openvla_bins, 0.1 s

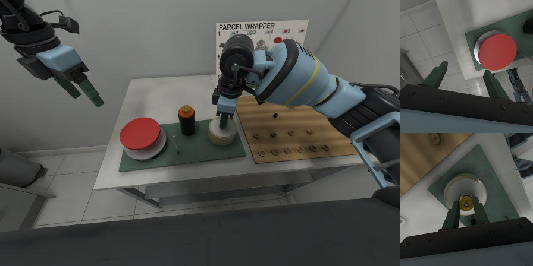R 83 -42 457, 1 59 81, -28 78 -56, 27. L -303 -96 354, 0 58 81, 92 33 -23, 76. Base. Head -5 54. Camera 455, 0 -58 -81

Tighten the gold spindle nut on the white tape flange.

128 128 128 128 147 152 49 128 128 128 128 128 128 177 128 128 128 128 128
